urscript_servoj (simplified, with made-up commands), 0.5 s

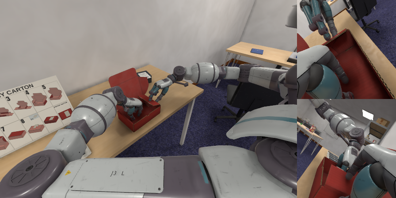R joints 88 48 -72 100 135 -39 -72, 680 -12 913, 4 59 -81, 6 81 59, 27, tips 21 25 153, 22 91 155, 8 54 93. L joints 104 52 -89 101 103 -50 -42, 688 134 843, 1 0 -100, -14 99 0, 10, tips 21 -37 152, 23 -82 154, 9 -55 93. Torso joints 421. Base. Camera 144 453 1480, 62 -48 -62, -62 -78 -1
right: servoj([1.5278, 0.8464, -1.2623, 1.7540, 2.3492, -0.6766, -1.2547])
right: rq_move(197)
right: set_thumb([0.021, 0.025, 0.153])
right: set_index([0.022, 0.091, 0.155])
right: set_middle([0.008, 0.054, 0.093])
left: servoj([1.8064, 0.9044, -1.5583, 1.7672, 1.7892, -0.8784, -0.7302])
left: rq_move(233)
left: set_thumb([0.021, -0.037, 0.152])
left: set_index([0.023, -0.082, 0.154])
left: set_middle([0.009, -0.055, 0.093])
set_torso([0.421])
set_base([0.000, 0.000, 0.0000])

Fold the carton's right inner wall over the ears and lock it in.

right: servoj([1.5439, 0.7857, -1.2828, 1.6638, 2.3582, -0.7634, -1.3036])
right: set_index([0.022, 0.092, 0.155])
left: servoj([1.7779, 0.9062, -1.5642, 1.7498, 1.7948, -0.8590, -0.7592])
left: rq_move(156)
left: set_thumb([0.027, -0.007, 0.155])
left: set_index([0.021, -0.093, 0.156])
left: set_middle([0.009, -0.054, 0.092])
set_torso([0.420])
set_base([0.000, 0.000, 0.0003])
